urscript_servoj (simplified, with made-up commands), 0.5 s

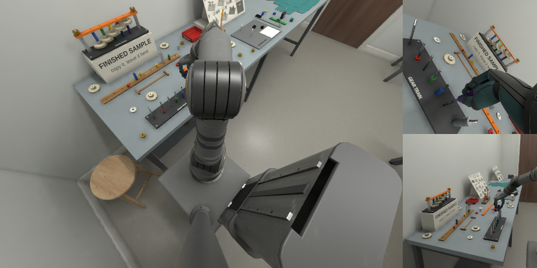R joints 65 -1 16 112 42 58 -85, 381 -210 120, 3 -1 -100, 96 28 3, 5, tips 13 31 104, 20 46 105, 5 50 105. Torso joints 420. Base. Camera -18 113 551, 31 -32 -90, -72 -69 0
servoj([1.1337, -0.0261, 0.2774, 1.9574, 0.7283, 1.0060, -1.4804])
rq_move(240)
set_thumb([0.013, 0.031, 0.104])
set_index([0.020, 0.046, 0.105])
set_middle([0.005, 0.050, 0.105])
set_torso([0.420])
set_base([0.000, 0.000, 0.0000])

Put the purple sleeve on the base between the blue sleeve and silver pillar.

servoj([1.1316, -0.0243, 0.2735, 1.9976, 0.7578, 0.9638, -1.5299])
rq_move(255)
set_thumb([0.012, 0.038, 0.101])
set_index([0.020, 0.044, 0.104])
set_middle([0.005, 0.044, 0.103])
set_base([0.000, 0.000, -0.0006])
